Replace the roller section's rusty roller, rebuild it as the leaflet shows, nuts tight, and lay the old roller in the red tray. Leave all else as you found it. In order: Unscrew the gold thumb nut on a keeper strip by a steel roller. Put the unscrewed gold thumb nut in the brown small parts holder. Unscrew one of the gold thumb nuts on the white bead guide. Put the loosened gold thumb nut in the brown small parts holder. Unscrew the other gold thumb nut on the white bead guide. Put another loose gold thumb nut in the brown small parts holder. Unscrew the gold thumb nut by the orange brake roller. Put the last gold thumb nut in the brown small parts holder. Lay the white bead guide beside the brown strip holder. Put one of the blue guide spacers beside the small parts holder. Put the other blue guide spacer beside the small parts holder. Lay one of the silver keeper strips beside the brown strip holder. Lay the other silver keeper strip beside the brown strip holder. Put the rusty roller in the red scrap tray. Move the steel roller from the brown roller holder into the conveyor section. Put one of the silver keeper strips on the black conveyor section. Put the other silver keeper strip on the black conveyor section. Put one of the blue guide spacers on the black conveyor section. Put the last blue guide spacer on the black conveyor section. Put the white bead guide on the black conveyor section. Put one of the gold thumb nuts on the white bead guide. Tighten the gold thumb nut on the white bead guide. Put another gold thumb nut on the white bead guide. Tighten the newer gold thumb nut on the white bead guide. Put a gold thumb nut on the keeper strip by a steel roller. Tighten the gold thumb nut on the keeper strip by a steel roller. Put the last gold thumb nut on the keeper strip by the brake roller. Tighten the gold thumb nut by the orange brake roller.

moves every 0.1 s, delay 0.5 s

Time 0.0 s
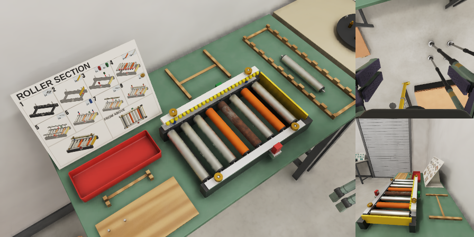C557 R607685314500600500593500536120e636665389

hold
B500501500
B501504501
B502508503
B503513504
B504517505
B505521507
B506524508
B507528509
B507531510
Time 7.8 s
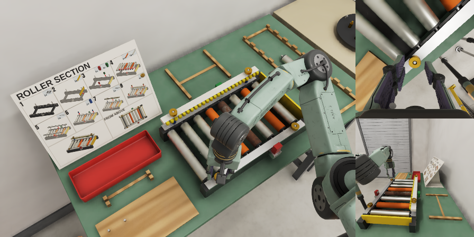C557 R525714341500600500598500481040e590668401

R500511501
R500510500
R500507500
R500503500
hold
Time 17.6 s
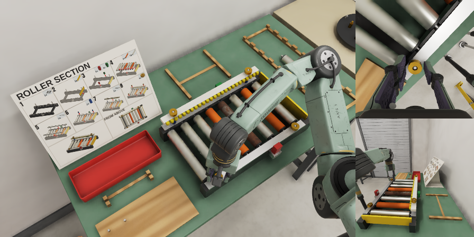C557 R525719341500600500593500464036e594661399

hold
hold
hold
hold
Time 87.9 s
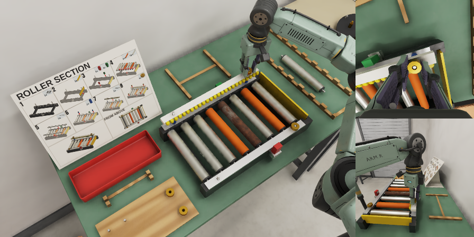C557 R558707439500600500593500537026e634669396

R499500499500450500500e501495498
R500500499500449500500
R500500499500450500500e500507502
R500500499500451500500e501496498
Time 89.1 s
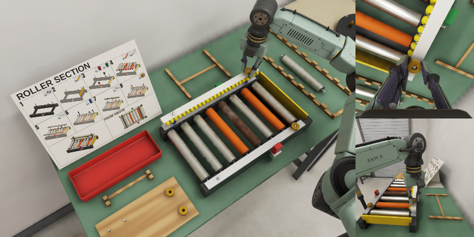C557 R558707440500600500411500545026e634670396

R501500500500460500500
R501500500500470500500e500505502
R500500500500484500500
R500500500500495500500
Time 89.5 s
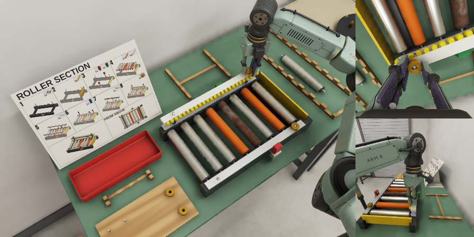C557 R558707439500600500404500471026e634670396

hold
hold
R500500500500500500515
R501500500500500500510
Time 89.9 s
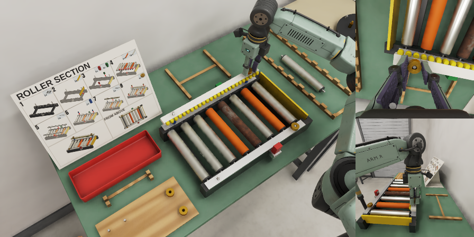C557 R558707439500600500433500426026e634670396

hold
R500500500
hold
hold
R500500500500507500500
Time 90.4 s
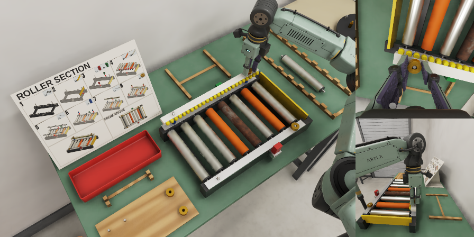C557 R558707439500600500434500425026e634671396

R500500500500519500500
R500500500500532500500e500492497
R500500500500544500500
R500499500499552500500e501487495
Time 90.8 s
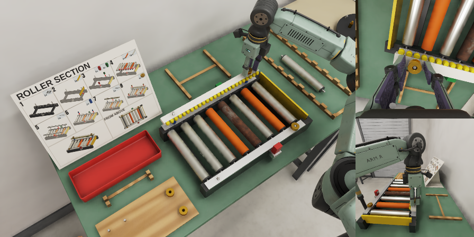C557 R558707439500600500434500425036e634671396

R500500500500553500500
R500500500500553500500e501487495
R500500500500553500500
R500500500500553500500e500486494
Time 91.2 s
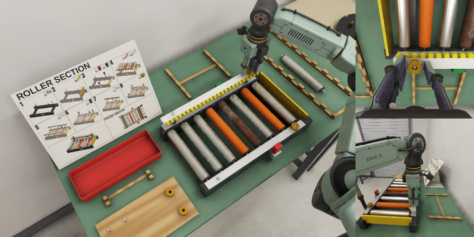C557 R558707439500600500412500453036e634669396

R500500500500553500500
R500499499500553500500e500499499
R500500500500554500500
R500501500500553500500e501504501
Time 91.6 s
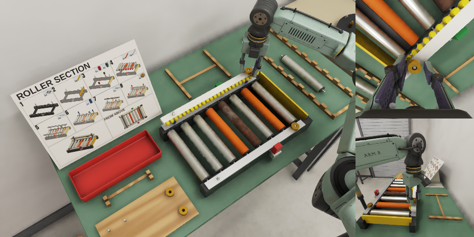C557 R558707439500600500405500532036e634664394

R500499500500554500500
R499500500500554500500
R500500500500554500500e500500500
R500500500500553500500
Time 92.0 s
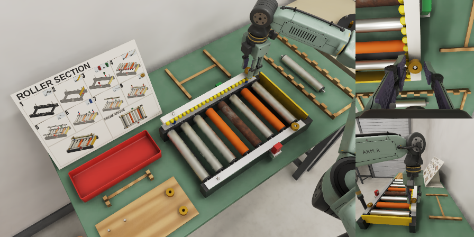C557 R558707439500600500458500591036e634660392

R500500500500553500500e501504501
R500499500500554500500
R500500500500553500500
R500500500500553500500e501500500
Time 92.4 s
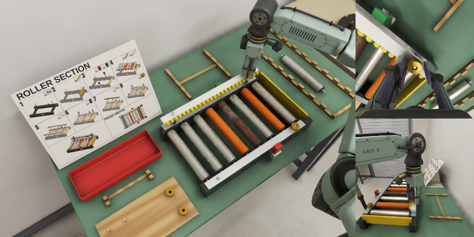C557 R558707439500600500538500593036e634660392

R500500500500554501500
R500501500500553501500e501504502
R501500500499554500500
R500500500499554500500e499498499
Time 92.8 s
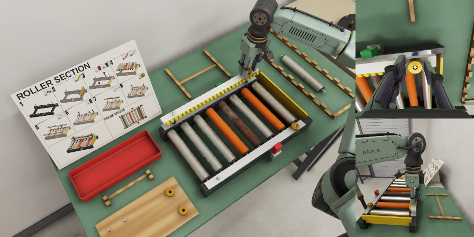C557 R558707439500600500593500536036e634660392

R500499500500553500500e499500500
R500500500500554500500
R500500500500553500500
R500500500500548500500e500500501
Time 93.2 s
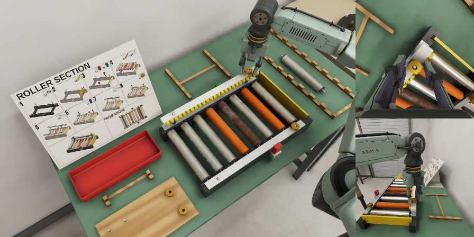C557 R558707439499600500590501457036e635660392

R500500500500539500500
R500501500500525500500
R500500500500511500500
hold
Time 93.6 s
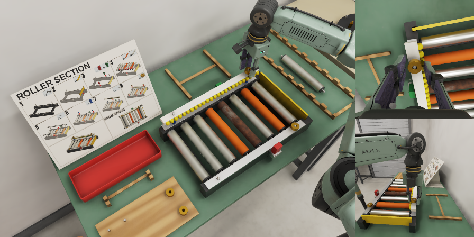C557 R558707439500600500531500405036e634660392

hold
R500501500500499500480
hold
R500500500
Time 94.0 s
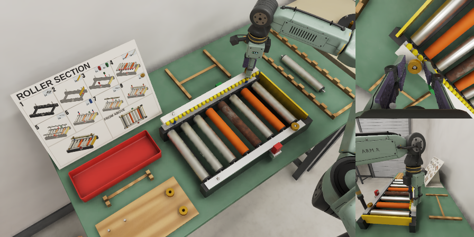C557 R558707439500600500481500402036e634659392

hold
hold
hold
hold
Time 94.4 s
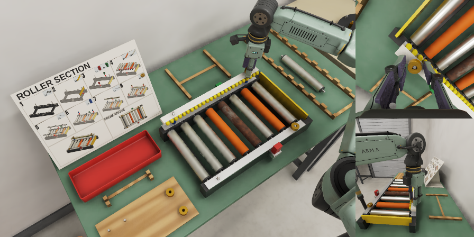C557 R558707439500600500481500402032e634659392

hold
hold
hold
R500500500500489500500
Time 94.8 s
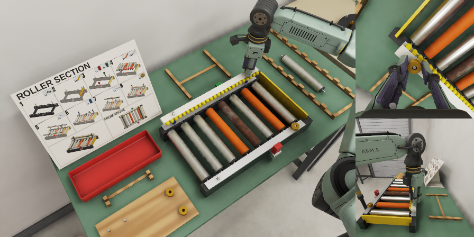C557 R558707439500600500481500402026e634659392

R500500500500475500500
R500500500500464500500e500509504
R500500500500455500500
R500499500500452500500e500511505
R499499500500450500500
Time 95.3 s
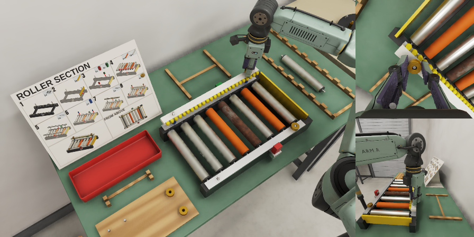C557 R558707439500600500484500401026e634659392

R499499500500449500500e499511504
R499499500500450500500
R499499500500450500500e499510504
R499499500500451500500
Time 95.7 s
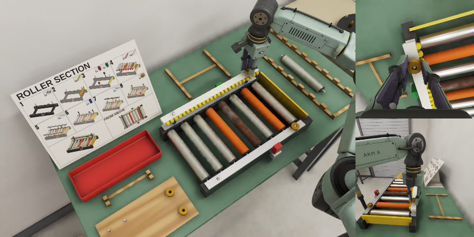C557 R558707439500600500541500409026e635663393

R499499500500450500500e500497499
R499499499500450501500e501493497
R499499499500449501500
R499499499500450500500e500500500
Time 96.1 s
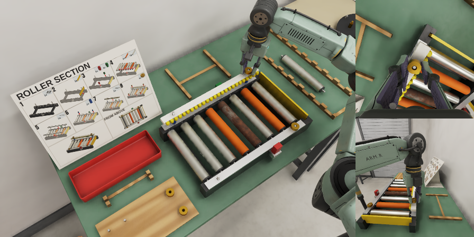C557 R559707439500600500593500463026e634668396

R499499499500450500500e501494498
R499499499500449500500
R499499499500451500500e499506502
R499499499500451500500e501495498
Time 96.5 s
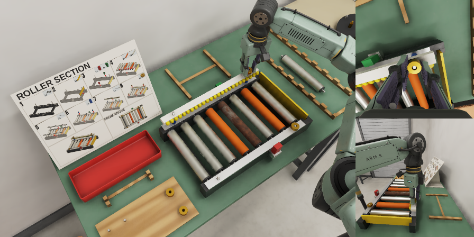C557 R559707439500600500593500537026e634669396

R500499499500450500500e501495498
R500499499500450500500e500503500
R500499499500450500500e500500499
R500499499500449500500e501495498
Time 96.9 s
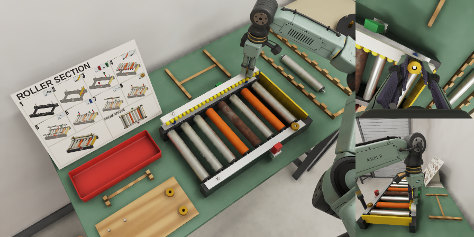C557 R558707440500600500541500591026e634670396

R500499499500449500500
R500499499500450500500e500506502
R500499499500450500500e501495498
R500499499500449500500e501495498
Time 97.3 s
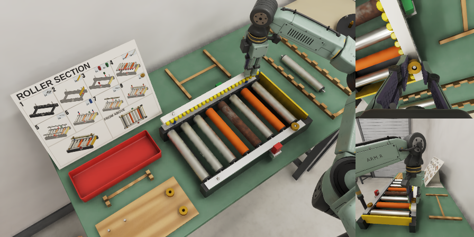C557 R558707440500600500468500595026e634670396

R500499499500450500500e500503501
R500499499500451500500e500500500
R500499500500450500500e501495498
R501499500500451500500
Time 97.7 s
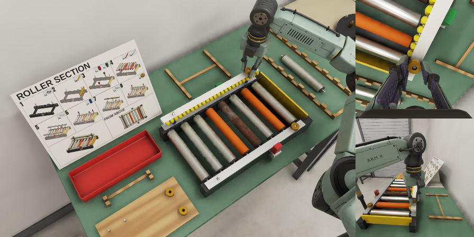C557 R558707440500600500411500546026e634670396

R500499500500460500500e500506501
R500499500500471500500
R500499500500484500500
hold
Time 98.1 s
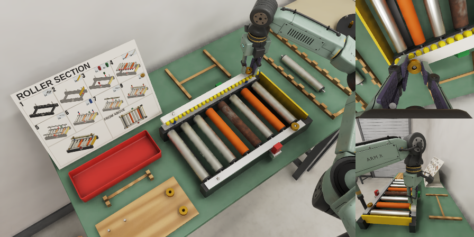C557 R558707439500600500404500471026e634669396

R500499500500499500500
hold
hold
hold
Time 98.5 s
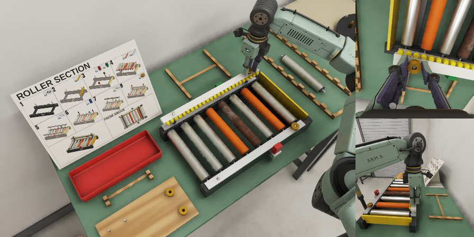C557 R558707439500600500433500426026e634671396

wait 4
R500498500500500500515
R500498500500500500510
hold
hold
R500501500500507500500
R500501500500519500500e501495498
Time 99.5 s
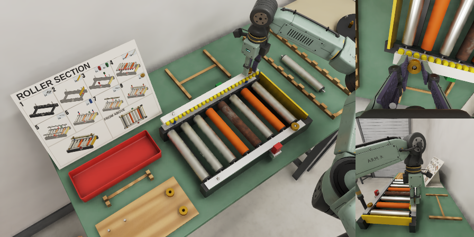C557 R558707439500600500435500424026e634671397

R500500500500532500500
R500499500500545500500e502489496
R501500500500551500500
R501500500500553500500e501488495
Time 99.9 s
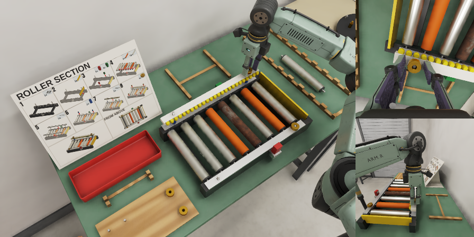C557 R558706439500600500435500424036e634671397

R500500500500554500500e501486494
R500500500500554500500
R500500500500553500500e500487494
R500500501500554500500
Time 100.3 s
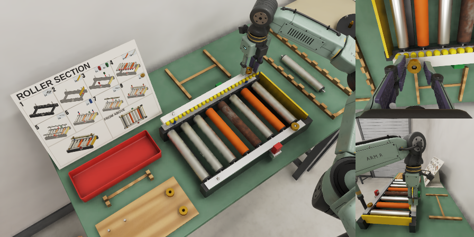C557 R558707439500600500407500462036e634668396

R500499500500553500500e500498499
R499500500500552501500
R499500500500553500500
R500500500500554500500e500499500
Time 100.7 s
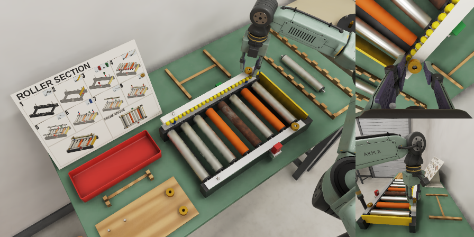C557 R558707439500600500409500540036e634663394

R500499500500553500500
R501500500500554500500e500504501
R500500500500554500500
R500500500500553500500
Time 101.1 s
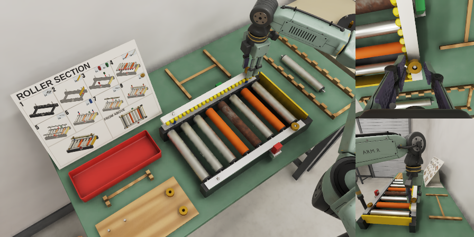C557 R558707439500600500467500595036e634660392

R500499500500553500500e500499500
R500500500499553500500
R500501500499554500500e501504502
R500500500500553500500
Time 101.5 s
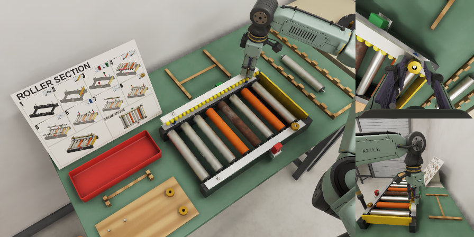C557 R558707439500600500547500588036e634660392

R500500500500553500500e501502500
R500500500500554500500
R500500500500554500500
R500499500500555500500e501502501
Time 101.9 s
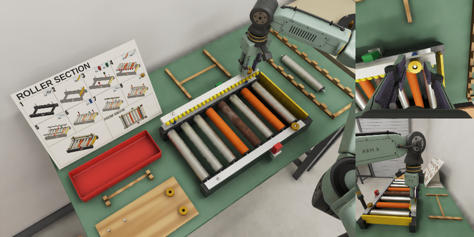C557 R558707439500600500596500526036e634659392

R500500500500553500500
R500501500500554500500
R500500500500548500500e499488494
R500500500500539500500
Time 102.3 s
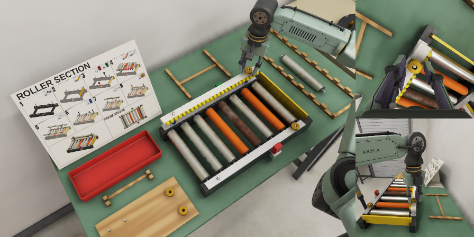C557 R558707439500600500586500449036e634660392

R500500500500525500500
R500500500500510500500
hold
hold
